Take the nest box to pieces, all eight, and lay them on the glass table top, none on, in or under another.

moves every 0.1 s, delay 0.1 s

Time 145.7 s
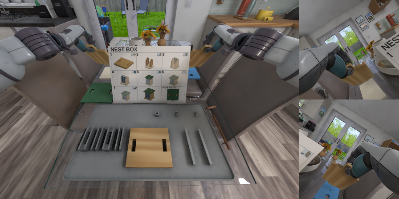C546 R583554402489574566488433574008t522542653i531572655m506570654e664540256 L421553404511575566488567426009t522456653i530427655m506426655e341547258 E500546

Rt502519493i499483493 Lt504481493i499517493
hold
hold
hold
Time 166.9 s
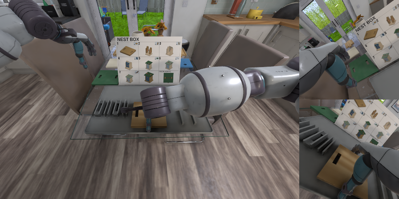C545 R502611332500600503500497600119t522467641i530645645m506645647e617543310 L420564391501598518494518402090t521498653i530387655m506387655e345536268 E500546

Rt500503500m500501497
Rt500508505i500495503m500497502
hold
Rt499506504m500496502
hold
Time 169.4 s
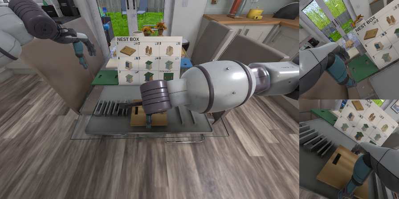C545 R502605332500600502500498600119t521471643i530644645m506644646e617539310 L420563390501598518494518402090t521498653i530387655m506387655e345536268 E500546

hold
hold
R500487500
R502473501
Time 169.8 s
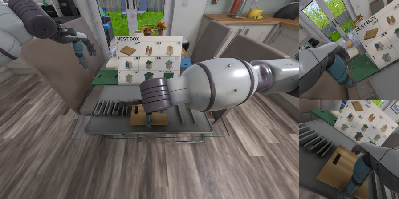C545 R502604332500600502500498600119t521471643i530644645m506644646e617538310 L420563390501598518494518402090t521498653i530387655m506387655e345536268 E500546

R510463505e511478493
R522465509e522477485
R537476516e536484474
R548489521e545494465
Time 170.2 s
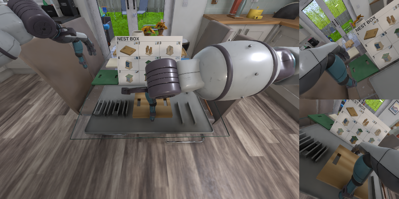C545 R508591334500600502500498600119t521471643i530644645m506644646e622531307 L420563390501598518494518402090t521498653i530387655m506387655e345536268 E500546

R554498524e550500459
R555499524t500511504i499488504m500491502e545501458
R554499524e542501458
R553498524e537501459
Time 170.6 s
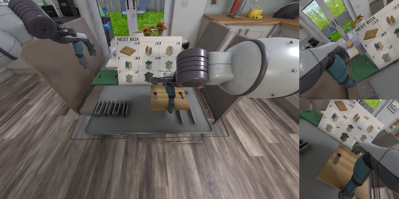C545 R528590343500600502500498600119t522471643i530644645m506644646e640530292 L420563390501598518494518402090t521498653i530387655m506387655e345536268 E500546

R553498524e533501460
R554498524e529501461
R554499524e527501462
R553499525e522501466
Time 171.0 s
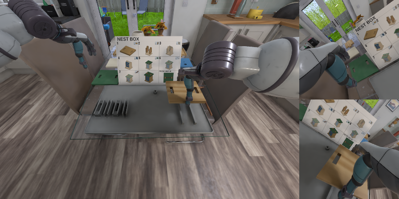C545 R550590353500600502500498600119t523471643i530644644m506644646e653531276 L420563390501598518494518402090t521498653i530387655m506387655e345536268 E500546

R550500529t497511504i499487505m501491502e517501473
R547499534e512501480
R541500541e504501493
R535501546e499501502
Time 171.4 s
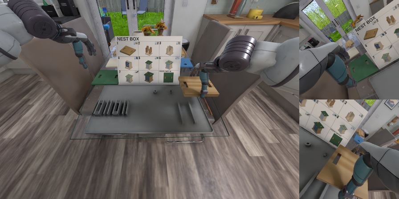C545 R570590365500600502500498600119t521471643i530644644m506644646e660531265 L420563390501598518494518402090t521498653i530387655m506387655e345536268 E500546

R526503551e492501514
R518503555e487501522
R509503557e480501532
R504504558e478501533
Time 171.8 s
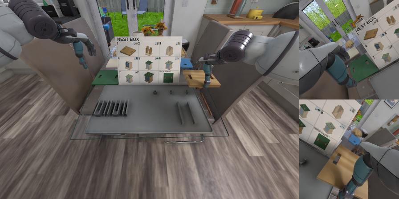C545 R580591385499600501500499600119t521471643i530644644m506644646e657531270 L420563390501598518494518402090t521498653i530387655m506387655e345536268 E500546

R500503559502500499500e473502537
R498503559e470502538
R497505558e469503536
R498507555t499510504i500487505e468505535
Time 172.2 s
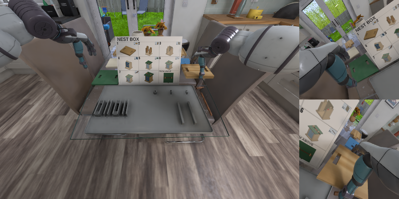C545 R581593409500600502500498600119t521471643i530644644m506644646e647532284 L420563390501598518494518402090t521498653i530387655m506387655e345536268 E500546

R498513545e473507527
R498520531e479510520
R498524517e487511512
R498523507e494511505
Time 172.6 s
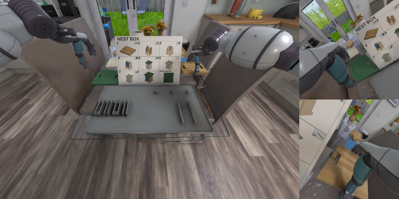C545 R581599425500600502500498600119t521471643i530644644m506644646e636534295 L420563390501598517494517402090t521498653i530387655m506387655e345536268 E500546

R498523501e497510503
R498521500
R499521500
R500518500
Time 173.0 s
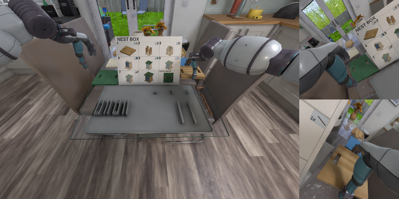C545 R581608426500600502500498600119t521471643i530644644m506644646e634539297 L420563390501598518494518402090t521498653i530387655m506387655e345536268 E500546

R499511500
hold
hold
hold
Rt499509504m500490503
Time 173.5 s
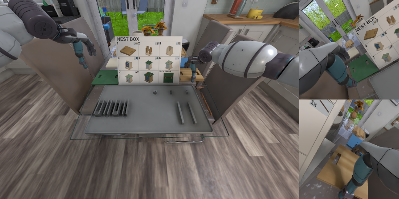C545 R581612426500600503500497600119t521471643i530644644m506644646e634541297 L420563390501598518494518402090t521498653i530387655m506387655e345536268 E500546

R500500500
R500501500
hold
R500499500
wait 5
R500500499t497506503i499492504m500494502
Rt500501501i500498501m500499501
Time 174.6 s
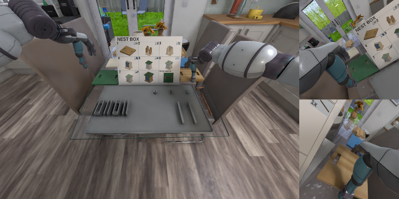C545 R581613426500600503500497600119t521471643i530644645m506643647e634541297 L420563390501598518494518402090t521498653i530387655m506387655e345536268 E500546

Rt500500499i500500499m500500499
Rt499500499i500500499m500500499
Rt498499499i500500499m500500499
Rt500498499i500501499m500501499
